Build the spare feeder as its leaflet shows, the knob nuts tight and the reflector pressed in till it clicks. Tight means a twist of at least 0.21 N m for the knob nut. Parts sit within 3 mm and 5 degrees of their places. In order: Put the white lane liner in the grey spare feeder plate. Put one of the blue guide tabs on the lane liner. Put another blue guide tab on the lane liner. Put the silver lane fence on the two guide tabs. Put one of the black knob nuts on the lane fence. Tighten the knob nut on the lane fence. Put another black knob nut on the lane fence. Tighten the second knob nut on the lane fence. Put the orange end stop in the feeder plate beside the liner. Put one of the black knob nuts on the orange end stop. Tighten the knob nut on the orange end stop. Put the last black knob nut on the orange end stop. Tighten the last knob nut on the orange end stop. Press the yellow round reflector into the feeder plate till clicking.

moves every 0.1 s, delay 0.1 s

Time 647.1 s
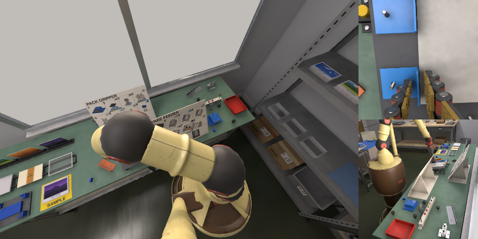C562 R413714300492598518592500540019e476559271

hold
hold
R502490497
R502482496
R502472494
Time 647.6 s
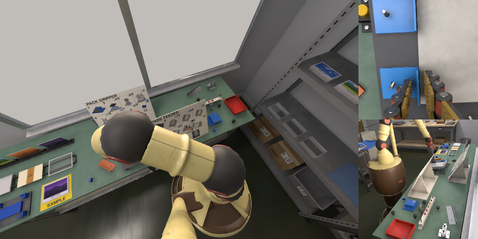C562 R413711299492598518592500540019e478557270

R504468495
R503462506500503500500
R504461519499506500500
R503471534498509500500
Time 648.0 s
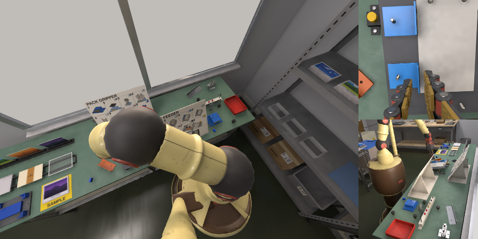C562 R414698300492598518593501537019e485549270

R501482545498509500500
R500491550498509500500
R499492551499509500503
R500492551499509500500
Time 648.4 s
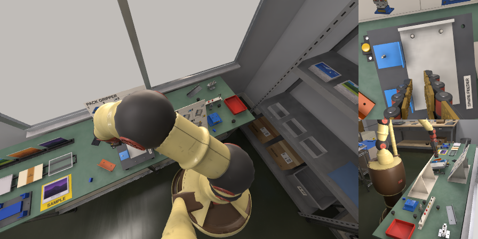C562 R414691321494599516597502523019e486549279

R502490552499509500505
R506490551499509501500
R510490550500509501500
R518491546500509500500
